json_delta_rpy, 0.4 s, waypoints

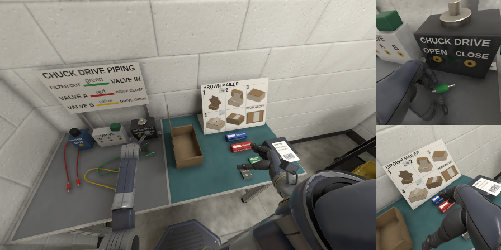R 313 -289 212, 64 47 -61, 60 -80 1, 96, tips 15 -12 123, 21 106 124, 4 106 125, -13 107 122, -28 104 102. L 586 152 -1, 24 -31 -92, -79 -61 0, 15, tips 17 -26 106, 17 -68 108, 6 -43 74, -10 -40 66, -21 -39 60. Base. Camera 110 -16 674, 65 -14 -74, -20 -98 0

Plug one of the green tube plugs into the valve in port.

{"right": {"position": {"x": 0.0, "y": 0.3, "z": 0.2}, "rotation": {"roll": 0.0, "pitch": -0.1, "yaw": 0.0}}, "left": {"position": {"x": 0.2, "y": -1.9, "z": -7.7}, "rotation": {"roll": 0.0, "pitch": -0.1, "yaw": 0.1}, "grip": 0.15, "thumb": {"thumb_x": 0.4, "thumb_y": 0.0, "thumb_z": 0.2}, "index": {"index_x": -0.3, "index_y": -0.3, "index_z": -0.5}, "middle": {"middle_x": -0.1, "middle_y": -0.2, "middle_z": -0.1}, "ring": {"ring_x": 0.0, "ring_y": -0.1, "ring_z": 0.3}, "little": {"little_x": 0.4, "little_y": 0.8, "little_z": -0.4}}, "base": {"forward": 0.5, "left": -0.6, "turn_left": 0.0}}
